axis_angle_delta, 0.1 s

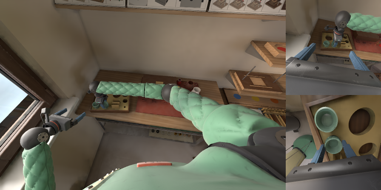R 710 179 73, 1 0 -100, 97 -24 1, 55. L 532 297 286, 78 -37 -50, -43 -90 0, 110. Base. Head -13 52. Camera 134 -13 866, 59 -14 -79, -22 -97 0

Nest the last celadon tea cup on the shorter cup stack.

right position: 0.0 -0.1 0.0; gripper: 7.0
left position: 0.0 0.0 0.0
head: 0.1 0.0
